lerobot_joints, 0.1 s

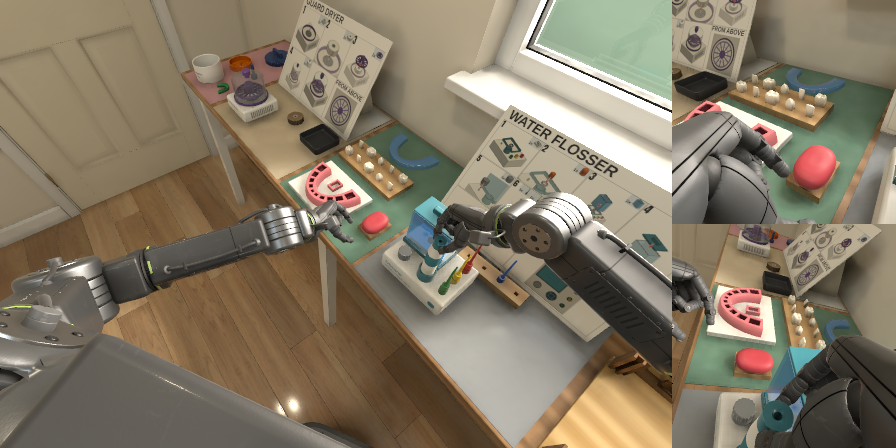R joints 49 35 -62 102 57 -56 32, 508 -24 177, -18 29 -94, 85 52 0, 9, tips 13 23 104, 13 52 105, 6 38 53, -8 36 47, -19 36 43. L joints 19 47 -47 108 15 -41 95, 520 156 110, 23 -60 -77, -93 -36 0, 24, tips 13 -14 104, 13 -64 105, 5 -37 62, -8 -34 56, -18 -33 50. Torso joints 804. Base. Camera 123 28 683, 56 22 -80, 37 -93 0
{"right_j1.pos": 48.9, "right_j2.pos": 35.0, "right_j3.pos": -62.0, "right_j4.pos": 102.1, "right_j5.pos": 57.4, "right_j6.pos": -56.3, "right_j7.pos": 32.1, "right_grip.pos": 11, "right_thumb_x.pos": 13.2, "right_thumb_y.pos": 23.0, "right_thumb_z.pos": 104.3, "right_index_x.pos": 13.0, "right_index_y.pos": 51.9, "right_index_z.pos": 105.0, "right_middle_x.pos": 5.9, "right_middle_y.pos": 37.6, "right_middle_z.pos": 53.0, "right_ring_x.pos": -8.2, "right_ring_y.pos": 35.9, "right_ring_z.pos": 47.2, "right_little_x.pos": -18.5, "right_little_y.pos": 35.5, "right_little_z.pos": 42.9, "left_j1.pos": 19.1, "left_j2.pos": 47.4, "left_j3.pos": -46.6, "left_j4.pos": 108.5, "left_j5.pos": 14.7, "left_j6.pos": -41.3, "left_j7.pos": 94.8, "left_grip.pos": 30, "left_thumb_x.pos": 13.0, "left_thumb_y.pos": -13.9, "left_thumb_z.pos": 104.3, "left_index_x.pos": 12.5, "left_index_y.pos": -64.3, "left_index_z.pos": 105.3, "left_middle_x.pos": 5.4, "left_middle_y.pos": -36.8, "left_middle_z.pos": 61.9, "left_ring_x.pos": -8.1, "left_ring_y.pos": -33.7, "left_ring_z.pos": 55.5, "left_little_x.pos": -17.5, "left_little_y.pos": -33.1, "left_little_z.pos": 49.7, "t1.pos": 803.7, "forward.pos": 0.0, "left.pos": 0.0, "turn_left.pos": 0.0}

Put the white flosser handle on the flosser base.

{"right_j1.pos": 48.2, "right_j2.pos": 34.8, "right_j3.pos": -62.2, "right_j4.pos": 101.3, "right_j5.pos": 57.0, "right_j6.pos": -55.4, "right_j7.pos": 31.6, "right_grip.pos": 0, "right_thumb_x.pos": 14.6, "right_thumb_y.pos": 35.0, "right_thumb_z.pos": 101.3, "right_index_x.pos": 14.7, "right_index_y.pos": 40.8, "right_index_z.pos": 101.4, "right_middle_x.pos": 5.9, "right_middle_y.pos": 37.7, "right_middle_z.pos": 52.9, "right_ring_x.pos": -8.3, "right_ring_y.pos": 35.2, "right_ring_z.pos": 46.9, "right_little_x.pos": -18.3, "right_little_y.pos": 35.6, "right_little_z.pos": 43.0, "left_j1.pos": 19.1, "left_j2.pos": 47.4, "left_j3.pos": -46.6, "left_j4.pos": 108.5, "left_j5.pos": 14.7, "left_j6.pos": -41.3, "left_j7.pos": 94.8, "left_grip.pos": 30, "left_thumb_x.pos": 13.2, "left_thumb_y.pos": -14.2, "left_thumb_z.pos": 104.3, "left_index_x.pos": 12.5, "left_index_y.pos": -64.3, "left_index_z.pos": 105.3, "left_middle_x.pos": 5.5, "left_middle_y.pos": -37.0, "left_middle_z.pos": 61.2, "left_ring_x.pos": -8.1, "left_ring_y.pos": -33.8, "left_ring_z.pos": 55.2, "left_little_x.pos": -17.3, "left_little_y.pos": -33.1, "left_little_z.pos": 49.8, "t1.pos": 803.7, "forward.pos": 0.0, "left.pos": 0.1, "turn_left.pos": 0.0}
